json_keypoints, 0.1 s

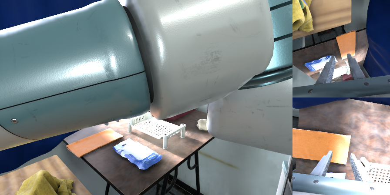R 651 -205 90, 8 1 -100, -24 -97 -3, 58. L 633 92 204, 6 -61 -79, 93 -25 26, 39. Base. Camera 70 454 461, 47 -84 -27, -87 -49 1
{"right": {"points": [641.2, -206.2, 210.0, 660.1, -167.4, 91.4, 641.2, -242.9, 89.2]}, "left": {"points": [626.6, 165.0, 298.8, 660.9, 84.6, 211.4, 605.5, 99.2, 196.2]}, "base": [0.0, 0.0, 0.000]}

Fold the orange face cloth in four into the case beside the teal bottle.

{"right": {"points": [648.5, -217.6, 171.0, 662.5, -174.4, 53.3, 644.7, -250.1, 49.2]}, "left": {"points": [626.5, 165.1, 298.8, 660.9, 84.7, 211.4, 605.5, 99.4, 196.2]}}
